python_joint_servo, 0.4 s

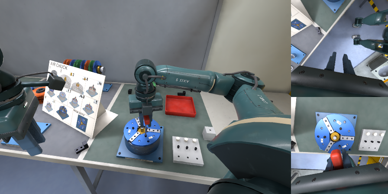R joints 72 64 -67 119 -91 100 82, 386 -270 150, -3 2 -100, -48 -88 0, 17. L joints 123 19 -106 101 -60 81 -31, 399 30 260, 0 0 -100, -96 27 0, 22. Torso joints 423. Base. Head -37 34. Camera 99 -53 519, 66 -50 -57, -60 -80 0
right.servo_j([1.261, 1.111, -1.172, 2.070, -1.597, 1.747, 1.429])
right.gripper.move(0.017)
left.servo_j([2.148, 0.336, -1.858, 1.764, -1.050, 1.406, -0.536])
left.gripper.move(0.022)
torso.move(0.423)
base.move(0.000, 0.000, 0.000)
head.move(-0.648, 0.602)

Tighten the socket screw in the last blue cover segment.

right.servo_j([1.232, 1.147, -1.155, 2.102, -1.615, 1.698, 2.351])
right.gripper.move(0.000)
left.servo_j([2.144, 0.335, -1.862, 1.766, -1.055, 1.401, -0.535])
torso.move(0.426)
